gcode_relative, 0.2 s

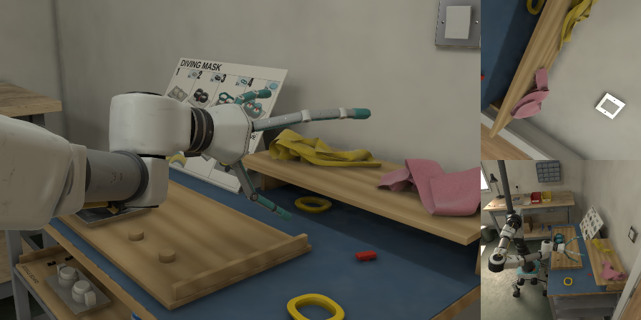R 652 -400 188, 97 -6 -22, 22 -1 98, 175, tips 0 -124 183, 108 62 182, -107 62 182. Base. Camera 89 -921 380, 60 75 -28, 78 -63 1

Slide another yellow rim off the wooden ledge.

G91 G1 X13.0 Y26.1 Z0.9 A0.0 B-2.3 C1.4 S174.9
